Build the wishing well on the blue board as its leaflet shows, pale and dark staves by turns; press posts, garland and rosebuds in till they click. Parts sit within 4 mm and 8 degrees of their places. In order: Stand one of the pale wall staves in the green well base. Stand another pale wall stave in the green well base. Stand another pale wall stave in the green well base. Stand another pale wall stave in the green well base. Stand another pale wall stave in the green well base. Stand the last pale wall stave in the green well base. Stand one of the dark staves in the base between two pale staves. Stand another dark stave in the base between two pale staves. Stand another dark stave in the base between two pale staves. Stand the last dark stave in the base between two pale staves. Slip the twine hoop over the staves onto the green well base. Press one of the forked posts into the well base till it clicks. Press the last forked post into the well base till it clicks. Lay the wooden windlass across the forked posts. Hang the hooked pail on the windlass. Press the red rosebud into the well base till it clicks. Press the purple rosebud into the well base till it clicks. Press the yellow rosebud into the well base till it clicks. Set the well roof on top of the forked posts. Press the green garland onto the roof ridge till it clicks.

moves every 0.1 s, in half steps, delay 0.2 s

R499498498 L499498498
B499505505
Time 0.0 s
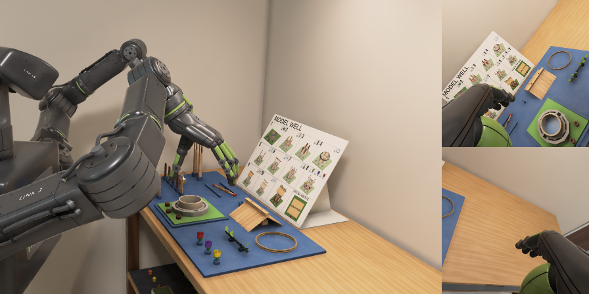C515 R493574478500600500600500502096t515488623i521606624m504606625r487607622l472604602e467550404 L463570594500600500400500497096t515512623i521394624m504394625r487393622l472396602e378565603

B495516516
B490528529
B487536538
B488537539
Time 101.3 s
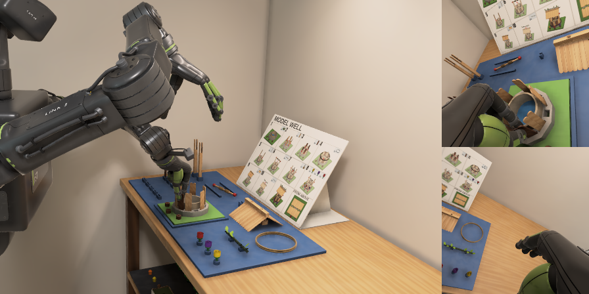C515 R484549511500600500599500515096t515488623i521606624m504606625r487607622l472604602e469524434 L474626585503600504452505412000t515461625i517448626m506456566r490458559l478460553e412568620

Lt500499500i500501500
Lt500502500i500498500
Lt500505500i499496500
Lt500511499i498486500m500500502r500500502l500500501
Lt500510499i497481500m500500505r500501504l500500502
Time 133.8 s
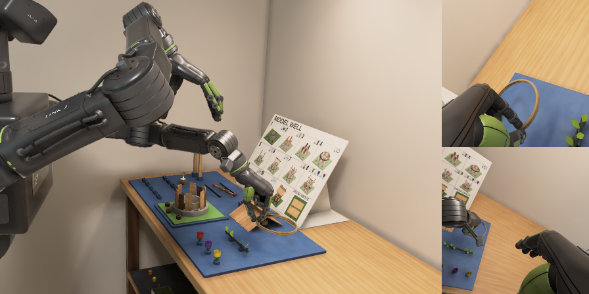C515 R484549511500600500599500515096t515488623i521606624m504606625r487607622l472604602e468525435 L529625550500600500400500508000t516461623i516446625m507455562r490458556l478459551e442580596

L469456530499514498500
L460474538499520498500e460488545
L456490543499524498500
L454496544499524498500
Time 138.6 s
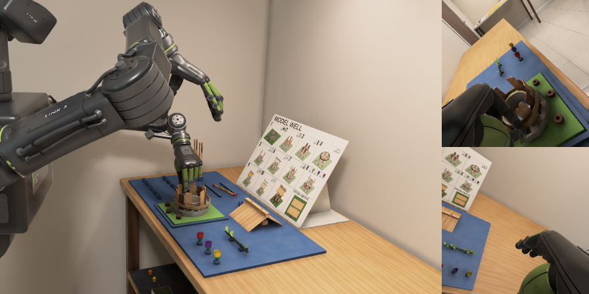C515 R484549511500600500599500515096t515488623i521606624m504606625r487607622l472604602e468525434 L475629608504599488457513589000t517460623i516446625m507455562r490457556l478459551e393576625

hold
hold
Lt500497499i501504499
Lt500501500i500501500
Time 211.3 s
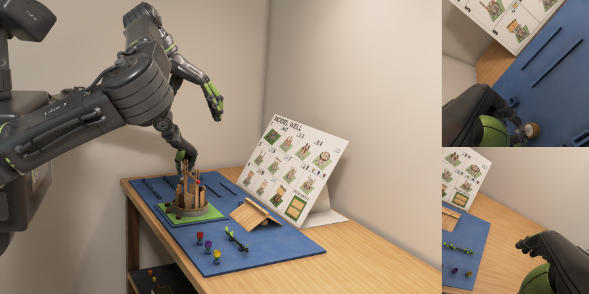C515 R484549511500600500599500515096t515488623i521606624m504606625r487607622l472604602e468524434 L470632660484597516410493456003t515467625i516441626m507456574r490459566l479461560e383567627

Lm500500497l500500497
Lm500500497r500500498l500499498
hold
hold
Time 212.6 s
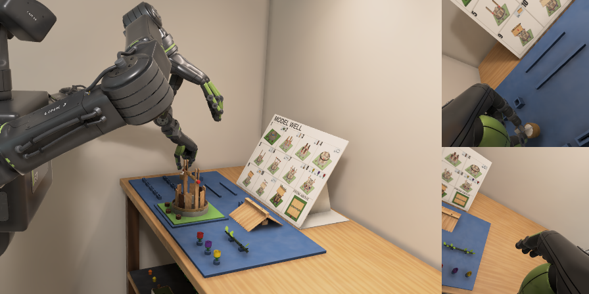C515 R484549511500600500599500515096t515488623i521606624m504606625r487607622l472604602e468524434 L470627660484597516410493456003t515467624i516441626m507456570r491459562l478460556e382566627

hold
hold
L500490496
L499484498
L499474498
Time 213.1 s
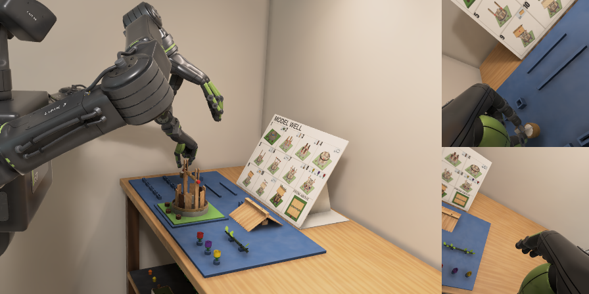C515 R484549511500600500599500515096t515488623i521606624m504606625r487607622l472604602e468524434 L470625660484597516410493456003t515467624i516441626m507456570r491459562l478460556e382566627

L498464497
L498452497
L498444497
L499434498
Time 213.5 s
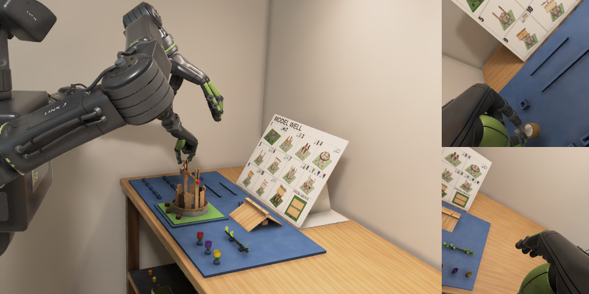C515 R484549511500600500599500515096t515488623i521606624m504606625r487607622l472604602e468524434 L470621660484597516410493456003t515467624i516441626m507456570r491459562l478460556e381565627

L501428494
L504432481
L506440465
L511460447
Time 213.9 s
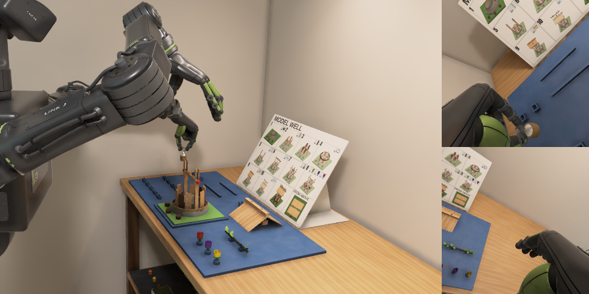C515 R484549511500600500599500515096t515488623i521606624m504606625r487607622l472604602e468524434 L470607660484597516410493456003t515467624i516441626m507456570r491459562l478460556e382564627

L515476435501502502500
Re499500506 L518490429e516496499
L519494426500502500500
L518494429
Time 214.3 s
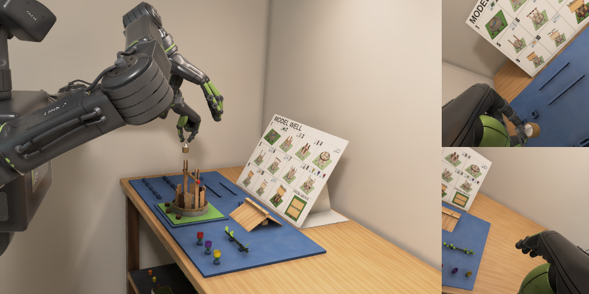C515 R484549511500600500599500515096t515488623i521606624m504606625r487607622l472604602e468524434 L472599651484597516410493456003t515467624i516441626m507456570r491459562l478460556e384563627

L517496427
L517494430500502500500
L517494427
L517494427
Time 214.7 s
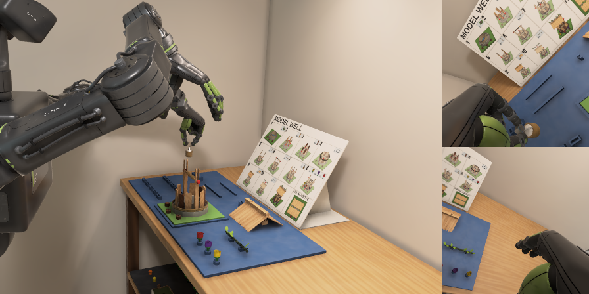C515 R484549511500600500599500515096t515488623i521606624m504606625r487607622l472604602e468524434 L477598636484597516410493457003t515467624i516441626m507456570r491459562l478460556e388563627

L517496427500502500500
L518498429
L518498429
L518500429e546500490
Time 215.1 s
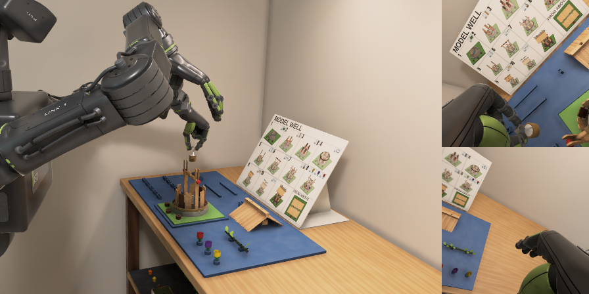C515 R484549511500600500599500515096t515488623i521606624m504606625r487607622l472604602e468524434 L481597620485597517409493458003t515467624i516441626m507456570r491459562l478460556e396565626

L516504433
L512510442
L510518456
L503530472
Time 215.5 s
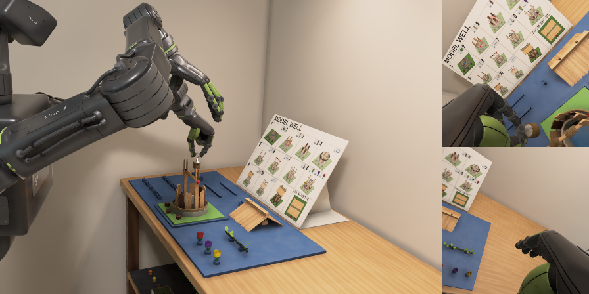C515 R484549511500600500599500515096t515488623i521606624m504606625r487607622l472604602e468525434 L485598604485597517409493459003t515466624i516441626m507456570r491459562l478460556e405565623

L501534487
L498530494
L498524497
L499516498
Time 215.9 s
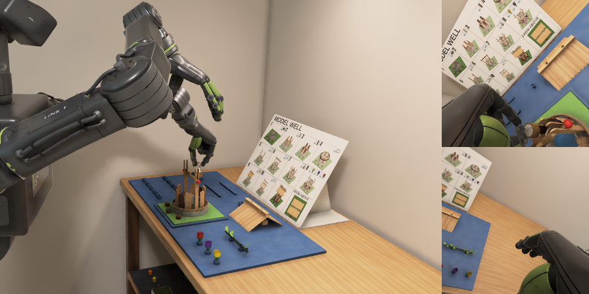C515 R484549511500600500599500515096t515488623i521606624m504606625r487607622l472604602e468525435 L487604597485597517409493459003t515466624i516441626m507456570r491459562l478460556e409568622

L499510498
hold
hold
hold
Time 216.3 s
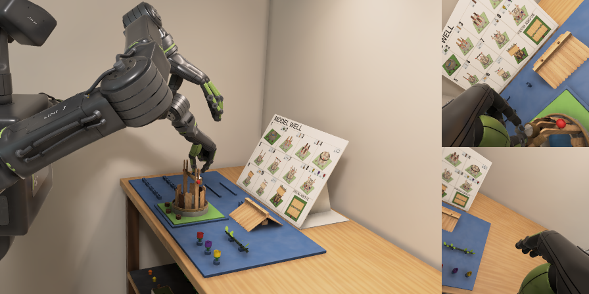C515 R484549511500600500599500515096t515488623i521606624m504606625r487607622l472604602e468525434 L487609597485597517409493459003t515466624i516441626m507456570r491459562l478460556e409569622

L494496499
L491498497
L487498494
L487498494500498500500
L488498493
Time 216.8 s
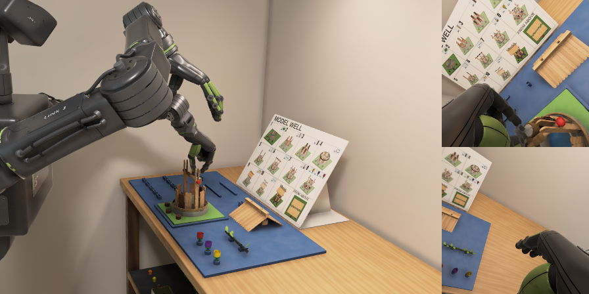C515 R484549511500600500599500515096t515488623i521606624m504606625r487607622l472604602e468525434 L486609597485597517409493459003t515466624i516441626m507456570r491459562l478460556e408569622

L490500492
L491502494501498502500
L492502495
hold
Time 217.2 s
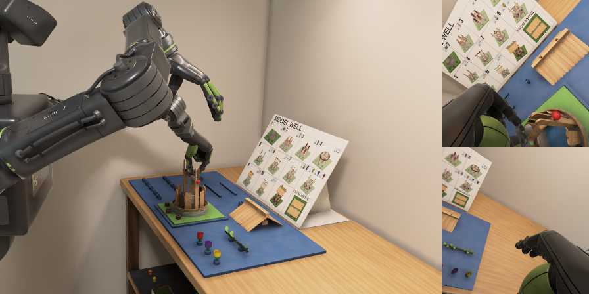C515 R484549511500600500599500515096t515488623i521606624m504606625r487607622l472604602e468525434 L484609596485597516409493458003t515466624i516441626m507456570r491459562l478460556e407569623

hold
hold
L497500495
L496502493
L494502494
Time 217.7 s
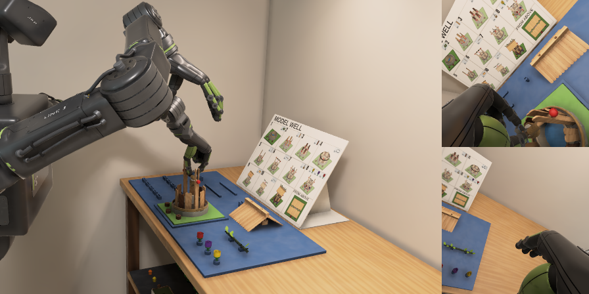C515 R484549511500600500599500515096t515488623i521606624m504606625r487607622l472604602e468525434 L483610596484597517410492457003t515466624i516441626m507456570r491459562l478460556e407569623

L495500496
L495500496
L494500494
L494502494
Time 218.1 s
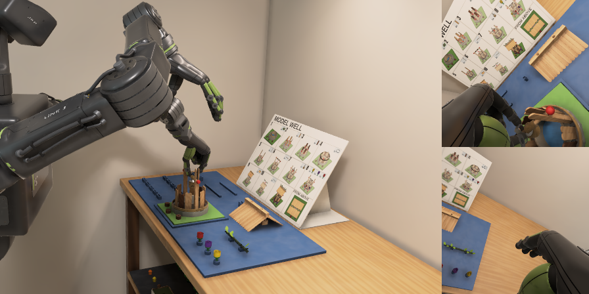C515 R484549511500600500599500515096t515488623i521606624m504606625r487607622l472604602e468525434 L482611595484597517410492457003t515466624i516441626m507456570r491459562l478460556e407570623

L495502496
L496504498t501497500r499499499
L498504497
hold
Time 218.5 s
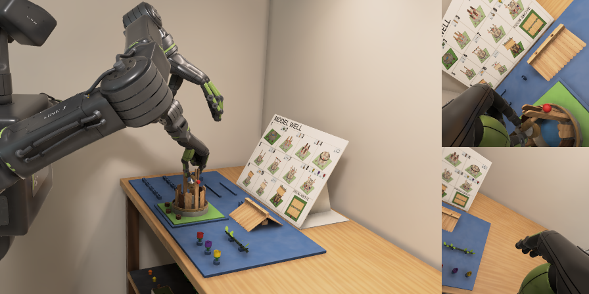C515 R484549511500600500599500515096t515488623i521606624m504606625r487607622l472604602e468525434 L482612595484597517410492457003t515467624i516441626m507456570r490459562l478460556e406570623

hold
hold
L499500498
Lt500497499i500503499
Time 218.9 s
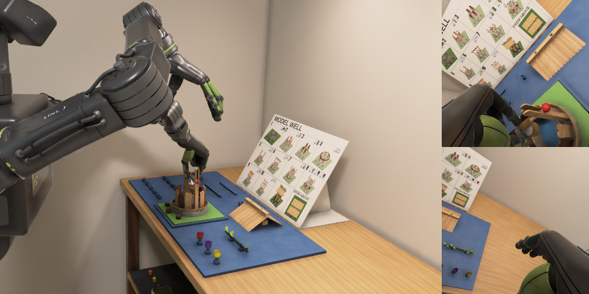C515 R484549511500600500599500515096t515488623i521606624m504606625r487607622l472604602e468525434 L481613595484597517410492457003t516467625i516441625m507456570r490459562l478460556e406570623

Lt500499500i500501500
Lt500501500i500499500
Lt500503500i500497500
Lt500505500i499495500
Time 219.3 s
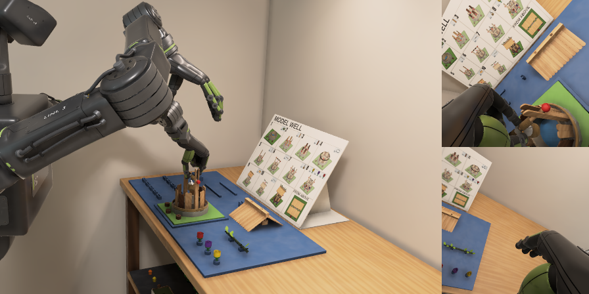C515 R484549511500600500599500515096t515488623i521606624m504606625r487607622l472604602e468525434 L482613595484597517410492457004t515467625i516441626m507456570r490459562l478460556e406570623

Lt500509500i499490500m500500502r500500502l500500501
Lt500506500i500492500l500500502
Lr500500502l501501503
Lt500500499i500499500m499500502r500500502
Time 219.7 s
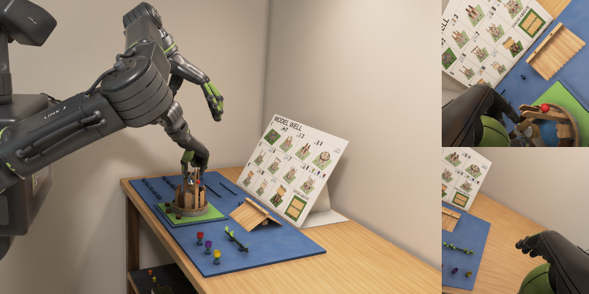C515 R484549511500600500599500515096t515488623i521606624m504606625r487607622l472604602e468525434 L482613595484597517410492457014t515474625i515433626m507456571r490459563l478460557e406570623

hold
Lm500500502r500501501
Lr500501501
hold
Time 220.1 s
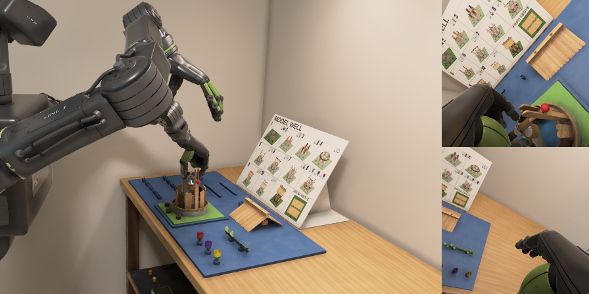C515 R484549511500600500599500515096t515488623i521606624m504606625r487607622l472604602e468525434 L482613595484597517410492457017t515475624i515431626m506456573r490459565l479461559e406570623

hold
Re504494500 Le497490499
L498490497
L499482498
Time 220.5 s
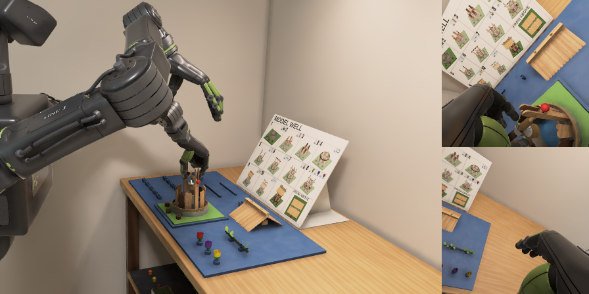C515 R484549511500600500599500515096t515488623i521606624m504606625r487607622l472604602e468525434 L482613595484597517410492457017t515475624i515431626m507456574r490460566l479461559e406570623

L498470497
L498452497
L498440497502502499500
L499434491502506499500
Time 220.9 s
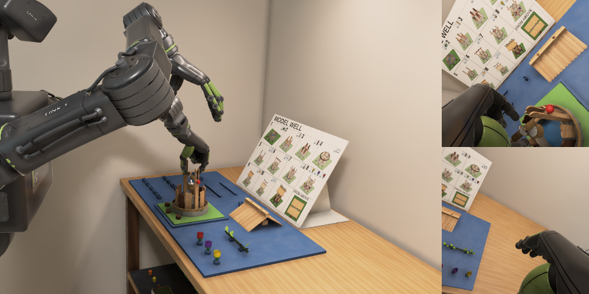C515 R484549511500600500599500515096t515488623i521606624m504606625r487607622l472604602e468524434 L482608595484597517410492457017t515475624i515431626m507456574r490460566l479461559e406568623

L500446474502516499500
L499464458503526498500
L499484451505532497500
L498496449505534497500
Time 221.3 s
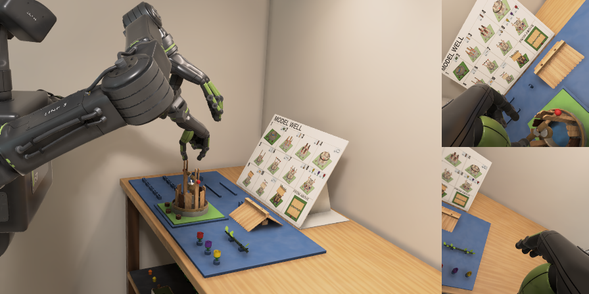C515 R484549511500600500599500515096t515488623i521606624m504606625r487607622l472604602e468524434 L482597592486597518407493463017t515475624i515431626m507456574r490460566l479461559e408565622

L498504449505532497500
L498506449505532497500
L498504449507534496500
L496504450507534496500
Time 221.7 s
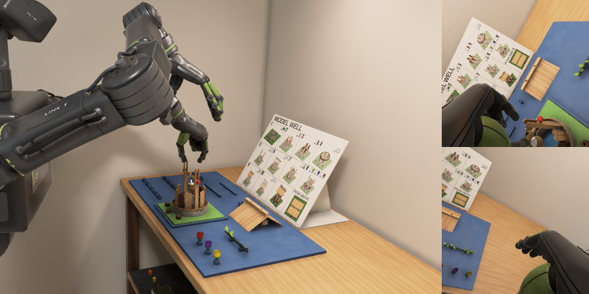C515 R484549511500600500599500515096t515488623i521606624m504606625r487607622l472604602e468524434 L482596581494596526401497489017t515475624i515431626m507456574r490460566l479461559e410565622

L497504452505532497500e508498497
L499506451505532497500
L501508450505532497500
L502512451505534497500
